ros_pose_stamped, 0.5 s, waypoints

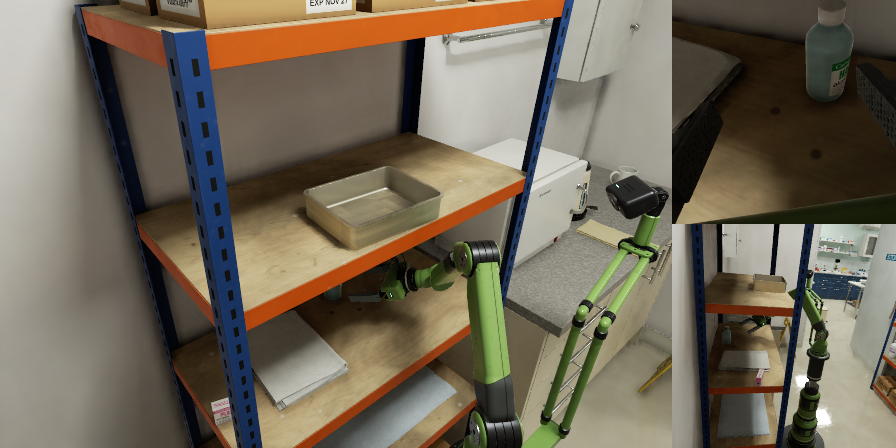R 520 -113 1068, 83 41 -38, 49 -86 13, 104. Camera -253 595 1875, 67 -54 -50, -63 -78 -1
pose: {position: {x: 0.5201, y: -0.1129, z: 1.0680}, orientation: {x: -0.792, y: -0.246, z: -0.551, w: 0.088}}
gripper: {position: 0.1040}

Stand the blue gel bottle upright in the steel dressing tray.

pose: {position: {x: 0.5743, y: -0.1291, z: 1.0501}, orientation: {x: -0.810, y: -0.131, z: -0.564, w: 0.092}}
